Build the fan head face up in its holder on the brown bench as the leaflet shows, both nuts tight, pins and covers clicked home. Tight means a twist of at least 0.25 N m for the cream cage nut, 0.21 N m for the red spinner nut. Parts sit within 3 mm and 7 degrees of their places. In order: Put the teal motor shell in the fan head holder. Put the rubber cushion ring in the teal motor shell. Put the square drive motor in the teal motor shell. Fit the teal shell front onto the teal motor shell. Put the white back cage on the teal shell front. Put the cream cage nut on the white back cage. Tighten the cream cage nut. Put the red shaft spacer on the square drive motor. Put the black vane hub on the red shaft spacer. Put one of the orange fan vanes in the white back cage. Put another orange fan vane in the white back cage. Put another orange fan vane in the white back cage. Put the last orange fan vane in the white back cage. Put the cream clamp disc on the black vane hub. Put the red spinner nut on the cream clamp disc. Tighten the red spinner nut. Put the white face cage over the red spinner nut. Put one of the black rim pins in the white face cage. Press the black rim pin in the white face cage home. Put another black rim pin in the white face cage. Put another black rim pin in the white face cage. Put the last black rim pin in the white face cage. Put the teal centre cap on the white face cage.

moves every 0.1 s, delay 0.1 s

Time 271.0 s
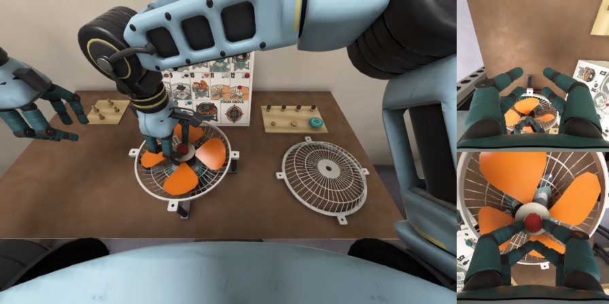C557 R465580305500600500474500404022t518481629i519519630m481505625r481496625e539511289 L412564307500600500497500600030t518523631i519477631m481477631r481523631e373542250 E500557

R509499507500570500500
R510499505500566500500t501524489i499461477m500476484r500524483
R508499502500547500500t500509497i500485495m500491495r500509495
R505498500500521500500t500499500i500501500m500501500r500499500
R499498498501485500500t500497500i500503500m500503500r500497500
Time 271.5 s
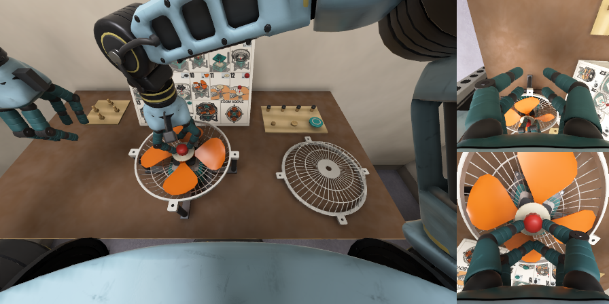C557 R468580308500600500404499471023t518481630i519520631m481506626r481495626e538505283 L412564307500600500497500600030t518523631i519477631m481477631r481523631e373542250 E500557

R495499496501457500500t500495500i500504500m500504500r500495500
R493499493500439500500t500492501i500507500m500513503r500485503
R493500491500432500500t500492501m500515504r500483504
R495500490500430500500t501497501i500503500m500515504r500485504
R497500489500430500500r500490503
